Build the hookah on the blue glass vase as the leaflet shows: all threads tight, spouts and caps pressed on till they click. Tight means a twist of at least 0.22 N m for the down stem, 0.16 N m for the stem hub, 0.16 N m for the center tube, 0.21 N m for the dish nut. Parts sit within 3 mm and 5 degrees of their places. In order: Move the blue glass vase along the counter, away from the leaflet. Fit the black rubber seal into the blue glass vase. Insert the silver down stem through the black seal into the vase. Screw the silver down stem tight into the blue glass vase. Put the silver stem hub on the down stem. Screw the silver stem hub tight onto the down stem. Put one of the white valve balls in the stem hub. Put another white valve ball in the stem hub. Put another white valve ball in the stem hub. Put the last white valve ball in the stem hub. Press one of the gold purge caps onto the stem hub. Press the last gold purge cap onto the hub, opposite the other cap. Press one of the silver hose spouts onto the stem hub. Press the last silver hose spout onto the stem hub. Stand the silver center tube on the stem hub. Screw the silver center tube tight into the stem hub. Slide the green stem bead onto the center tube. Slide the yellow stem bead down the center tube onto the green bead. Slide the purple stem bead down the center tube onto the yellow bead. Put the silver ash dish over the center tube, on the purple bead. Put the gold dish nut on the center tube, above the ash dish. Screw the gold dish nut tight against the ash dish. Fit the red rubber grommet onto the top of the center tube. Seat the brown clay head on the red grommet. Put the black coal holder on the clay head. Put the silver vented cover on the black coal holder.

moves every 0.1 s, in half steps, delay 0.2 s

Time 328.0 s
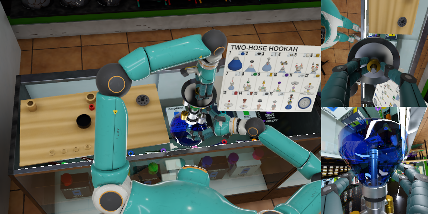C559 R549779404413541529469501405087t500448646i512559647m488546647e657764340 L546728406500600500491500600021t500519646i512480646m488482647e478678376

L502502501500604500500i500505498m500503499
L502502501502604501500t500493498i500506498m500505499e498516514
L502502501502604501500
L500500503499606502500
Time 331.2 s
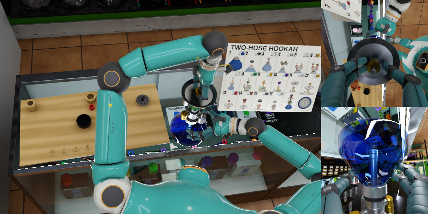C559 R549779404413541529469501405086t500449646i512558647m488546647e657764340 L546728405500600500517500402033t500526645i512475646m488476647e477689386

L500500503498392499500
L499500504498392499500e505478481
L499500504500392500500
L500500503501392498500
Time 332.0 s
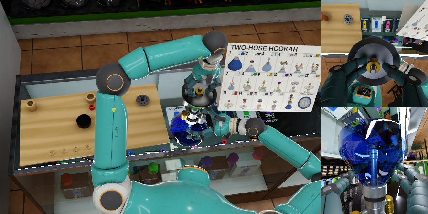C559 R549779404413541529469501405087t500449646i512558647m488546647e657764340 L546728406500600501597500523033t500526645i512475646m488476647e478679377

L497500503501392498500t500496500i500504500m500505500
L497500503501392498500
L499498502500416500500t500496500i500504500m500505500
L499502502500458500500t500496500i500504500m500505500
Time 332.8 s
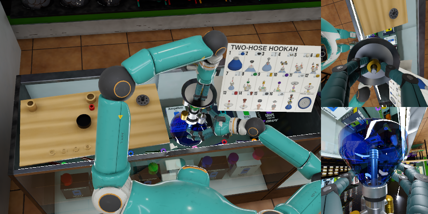C559 R549779404413541529469501405086t500449646i512558647m488546647e657764340 L546728406500600501513499599023t500521645i512480647m488481647e481673370

L500502503499564502500t500488495i500512496m500511496e494510513
L500502503499592502500t500491497i500509498m500508497
L502502501500602500500t500490496m500509497
L500502503500602500500i500509497e491520524
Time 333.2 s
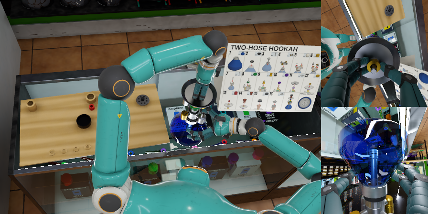C559 R549779404413541529469501405086t500449646i512558647m488546647e657764340 L546728406500600500535500594019t500519645i512481646m488483646e481674371

L500502503499602502500i500509497
L502502501499602502500t500489496i500510497m500510497
L502502501500602500500e493520521
L500502500500604500500t500488496m500511497
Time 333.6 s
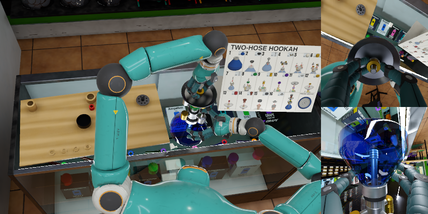C559 R549779404413541529469501405086t500449646i512558647m488546647e657764340 L546728406500600500590500544019t500518645i512481646m488483646e479678376

L500502500500604500500t500486495i500512496m500513496
L500502503499602502500e497520519
L500502503499602502500
L502502501500598500500t500487495i500511496m500512495
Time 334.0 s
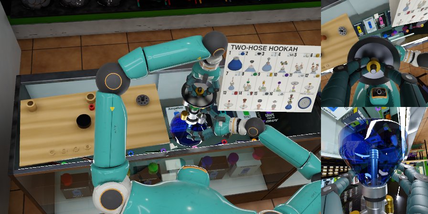C559 R549779404413541529469501405086t500449646i512558647m488546647e657764340 L546728405500600501595500468019t500518645i512481646m488483647e477683381

L500502503500588500500
L500502503500580500500e500512510
L502502501500578500500t500488495i500510497m500511496
L502502501500578500500
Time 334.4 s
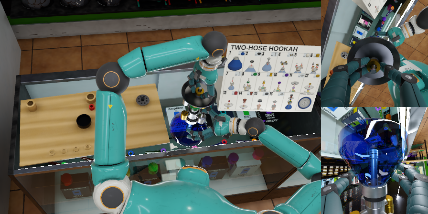C559 R549779404413541529469501405086t500448646i512558647m488546647e658764340 L546729405500600501551500414018t500518645i512482646m488483646e477687385

L500502503499578502500
L502502501499578502500
L502500501500580500500t500490497i500507498e502510507
L500504503500580500500t500491497i500507498
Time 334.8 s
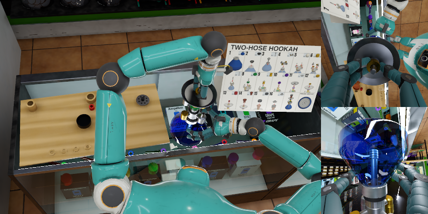C559 R549779404413541529469501405086t500449646i512558647m488546647e657764340 L546729405500600500495500400015t500517644i512484646m488485646e477691387

L500504503499578502500
L502508504499578502500m500508498
L502508504500578500500t500495499i500505499m500507499
L503510503500562500500t500494498m500507498
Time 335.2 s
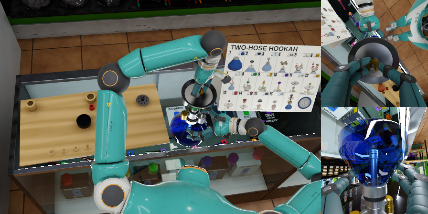C559 R549779404413541529469501405086t500448646i512558647m488545647e657764340 L545728405500600500441500419012t500515643i512485646m488485646e477693389

L503510503499532502500
Lt500493499
Lt500494499m500506498
hold
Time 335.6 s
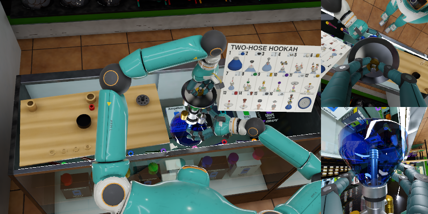C559 R549779404413541529469501405086t500448646i512558647m488545647e657764340 L545728405500600501413500451013t500516643i512485646m488485646e478696391

Lt500495499i500503499m500505499
Lt500502500i500497500m500498500
Lt500509501i500490500m500491500
Lt500511501i500488500m500489500
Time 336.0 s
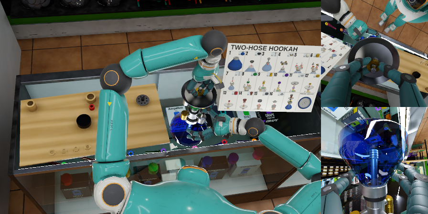C559 R549779404413541529469501405086t500448646i512558647m488545647e657764340 L545728405500600500413500451013t500516644i512485646m488485646e478696391

Li500490501
hold
hold
hold
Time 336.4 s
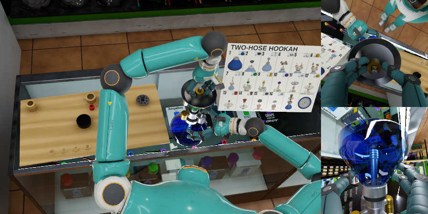C559 R549779404413541529469501405086t500449646i512558647m488545647e657764340 L546729405499600500413500451033t500526645i512475646m488476646e478697391

hold
hold
L497498503498458499500e495484491
L496496502498414499500
L497496500500398500500e493460474
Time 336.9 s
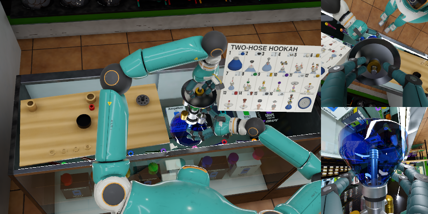C559 R549779404413541529469501405086t500449646i512558647m488545647e657764340 L546728405500600500413500451037t500528645i512473647m488474646e478696391

L502500501500398500500
L503500503501398498500
L502500504501398498500e500478482
L500500503500396500500
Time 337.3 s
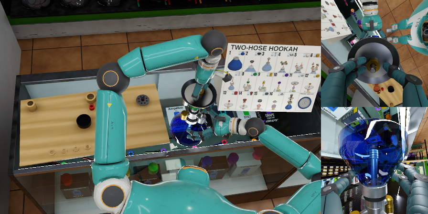C559 R549779404413541529469501405086t500449646i512558647m488545647e658764340 L546728405500600500464500407037t500528645i512473647m488474646e477690386

L500500503498396499500
L502506504498398499500e503480484
L501502506501404498500
L502500504501440498500
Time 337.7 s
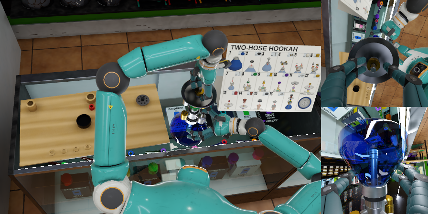C559 R549779404413541529469501405086t500449646i512558647m488545647e657764340 L546728405500600500540500408037t500528645i512473647m488474646e477685383

L500498503500480500500
hold
L500502503500500500500
hold
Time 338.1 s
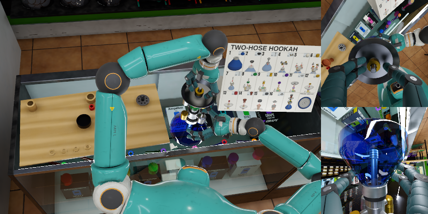C559 R549779404413541529469501405086t500449646i512558647m488545647e658764340 L546728405500600500576500435037t500528645i512473647m488474646e477682380

hold
Lt500496500i500505500m500504500
Lt500492500i500507500m500507500
Lt500494499i500505499m500505499
Lt500498500i500503500m500502500
Lt500496500i500505500m500504500
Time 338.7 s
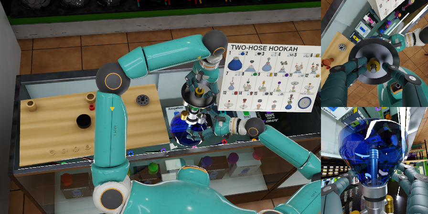C559 R549779404413541529469501405086t500449646i512558647m488545647e658764340 L546728405500600501576500435031t500524645i512476647m488476646e477682380

hold
Lt500499500
Lt500495498i500504498m500503499
L499502502500504500500t500487495i500510496m500509497
L499502502500524500500t500480492i500515494m500514495
L499500502499546502500t500482492i500514495
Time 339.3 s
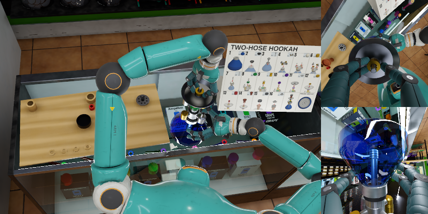C559 R549779404413541529469501405086t500449646i512558647m488545647e658764340 L546728405500600501576500435022t500521645i512481647m488481646e477682380

L499500502499556502500t500482493i500515495
L500500503500558500500t500484493m500510496e499508507
L499500502500558500500t500485494m500509497
L499500502500558500500i500514495
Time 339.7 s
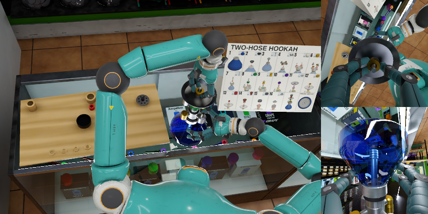C559 R549779404413541529469501405086t500449646i512558647m488545647e658764340 L546728405500600500551500414018t500518644i512481646m488484646e477684382

L500502503500560500500t500486495m500508497
L502502504500556500500i500514495m500507498
L503502503498536499500t500486495m500506498
Lt500487495m500503499
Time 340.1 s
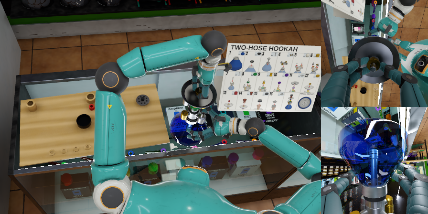C559 R549779404413541529469501405086t500449646i512558647m488545647e658764340 L545728405500600501510501400019t500519645i512480647m488485645e476687384

Lt500488495m500502499
Lt500489496m500501499
Lt500492497i500511497
Lt500497499i500504499m500501500
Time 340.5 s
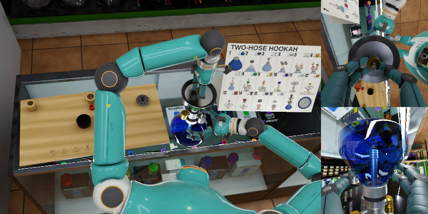C559 R549779404413541529469501405086t500449646i512558647m488545647e658764340 L545728405500600500500500400017t500518645i512480647m488486645e476688385

Lt500501500i500499500m500499500
Lt500502500i500498500m500498500
Lt500503500i500497500m500497500
Lt500504500i500496500m500496500
Rt500521499i500485502m500484499 Lt500509500i500494499m500489500
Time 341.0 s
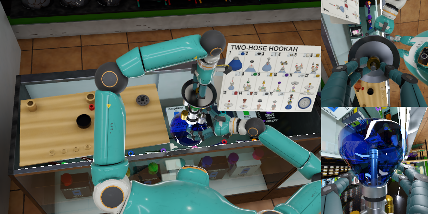C559 R549779404413541529469501405086t500449646i512558647m488545647e658764340 L545728405500600500499500400021t500520645i512478647m488485645e476688385

Rt500516499i500489501m500488499 L502500501t500508500m500488500
Rt500511500i500493501m500492500 Li500497500m500489501
Rt500506500i500497501m500496500 Lt500502500m500496501
Rt500503500i500499500m500498500 Lm500500501
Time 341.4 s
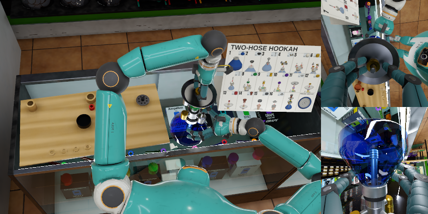C559 R549779404413541529469501405086t500448646i512558647m488545647e658764340 L546728405501600500499500400036t500527645i512473646m488475646e477688385

Lm500502500
hold
hold
hold
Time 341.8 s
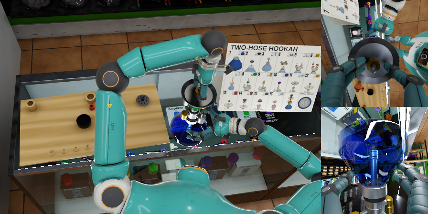C559 R549780404413541529469501405090t500447645i512560647m488547646e657764340 L546728405501600500499500400041t500529645i512472647m488471647e477688385

L500502503500464500500e502486488
L500502503500428500500
L502500501500416500500
L500502503500420500500
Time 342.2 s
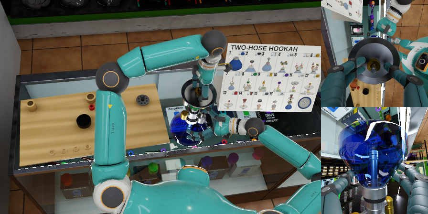C559 R549780404413541529469501405091t500446645i512560647m488547646e657764340 L546728405500600501518500402041t500529645i512472647m488471646e477687384

L500500503500450500500
hold
hold
L500502503500500500500t500497500i500505499m500504500
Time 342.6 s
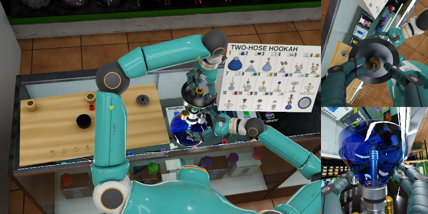C559 R549780404413541529469501405091t500446645i512560647m488547646e657764340 L546728405500600500559501420041t500529645i512472647m488471646e477684382

Lt500489500i500512499m500512500
Li500511500
Lt500498500i500502500m500502500
Lt500492497i500507498m500506498
Lt500484493i500513495m500511495
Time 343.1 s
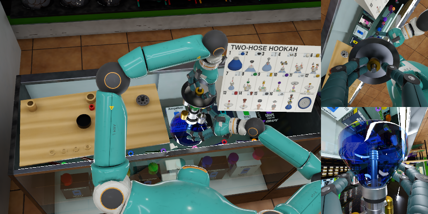C559 R549780404413541529469501405091t500446645i512560647m488547646e657764340 L546728405500600501560501420025t500522645i512480646m488480647e477684382

Lt500479491i500517494m500516494
Lt500480491i500517493
L499500502498504499500t500482493i500516495
L499500502498524499500t500485495i500514496m500510497
L499500502500544500500t500487495i500512496m500509497
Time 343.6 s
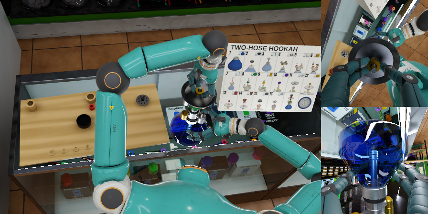C559 R549780404413541529469501405091t500446645i512560647m488547646e657764340 L546728405500600501559501419019t500519644i512481646m488483645e477684382

L500500500500554500500e501506506
L500500500500558500500t500486494i500514495m500509497
L499500502500558500500t500484494i500515495m500510497
L500500503499554502500t500483493i500517494m500511496
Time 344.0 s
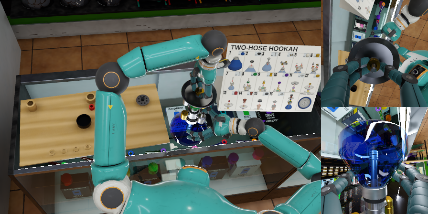C559 R549780404413541529469501405091t500446645i512560647m488547646e657764340 L546728405500600500530500405019t500518644i512481646m488484645e477685383

L503500503500536500500m500509497
Lt500484494m500506498
Lt500486494i500517493m500504498
Li500516494m500503499
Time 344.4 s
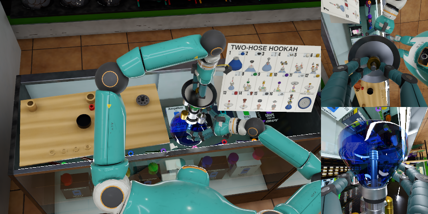C559 R549780404414541529469501405091t500446645i512560647m488548646e657764340 L545728405500600500499500400017t500518644i512480647m488487645e476688385

L507502501t500488495m500502499
L506506499
L506512499i500515494
hold
L507510501
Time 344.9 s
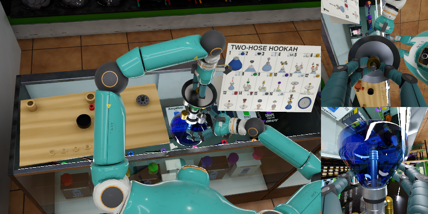C559 R549780404414541529469501405091t500446645i512560647m488547646e657764340 L545728405500600501499501400017t500518644i512480646m488487645e476688385

Lt500487495i500518494m500504499
hold
Lt500486495
L507512501
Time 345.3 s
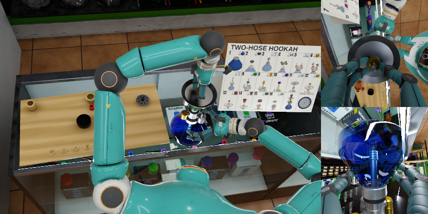C559 R549780404414541529469501405091t500446645i512560647m488547646e657764340 L545728405500600501499501400017t500517644i512480646m488487644e476688385

L507514501
L506514502499500502500t500486495i500515496m500508497
L506516502t500492497i500512497m500505498
Li500512498m500503499
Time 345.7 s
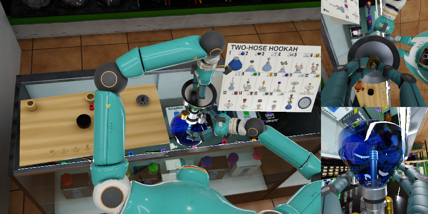C559 R549780404414541529469501405091t500445645i512560647m488547646e657764340 L545728405501600501499501400012t500514643i512482645m488488644e476688385

Lt500493498
Lt500496500i500509499m500497501
L506510502t500500501i500502500m500495501
L506504502t500505501i500497500m500492501
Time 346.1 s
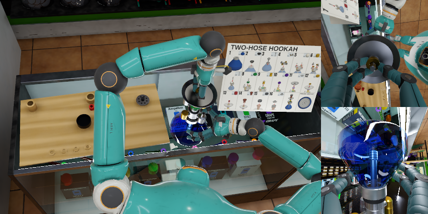C559 R549780404414541529469501405092t500445645i512560647m488547646e657764340 L545728405501600501499501400010t500514642i512481646m488491643e476688385

Lt500512502i500491500m500486502
L506504502499492502500t500513502m500486502
L502502501500456500500t500510501i500495500m500487501e502486488
L500500500500416500500m500493501
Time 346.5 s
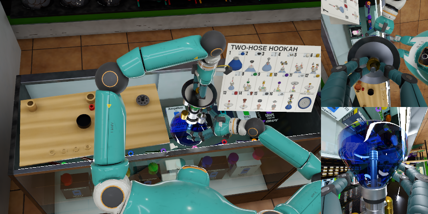C559 R549780404414541529469501405092t500445645i512560647m488548646e658764340 L546728405500600500499500400022t500519644i512477646m488483645e476688385

L499500502500398500500m500497500
L502502504498402499500e501478480
L502502504501440498500
L499502502500478500500
